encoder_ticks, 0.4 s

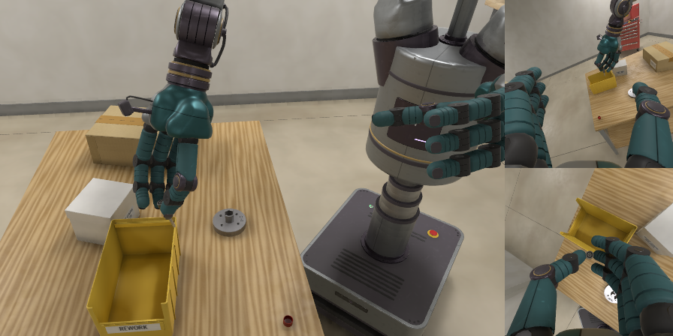R joints 33 52 37 89 105 -34 -29, 906 -285 238, 46 8 -88, -29 -93 -24, 15, tips 0 -21 232, 37 18 234, 0 22 236, -37 18 234. L joints 11 29 -12 134 -74 -64 75, 673 90 439, 65 -74 -18, -74 -56 -36, 202, tips 0 120 232, 37 -117 234, 0 -117 234, -37 -117 234. Torso joints 206. Camera 1273 207 767, -64 -47 -60, -60 80 2
2424,2637,2468,3056,3244,1661,1715,15,0,-21,232,37,18,234,0,22,236,-37,18,234,2170,2372,1912,3569,1210,1320,2900,202,0,120,232,37,-117,234,0,-117,234,-37,-117,234,206

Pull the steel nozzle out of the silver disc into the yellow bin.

2399,2767,2513,2837,3336,1590,1606,0,0,-18,231,37,17,234,0,17,234,-37,17,234,2170,2372,1912,3568,1207,1319,2901,202,0,120,232,37,-117,234,0,-117,234,-37,-117,234,206
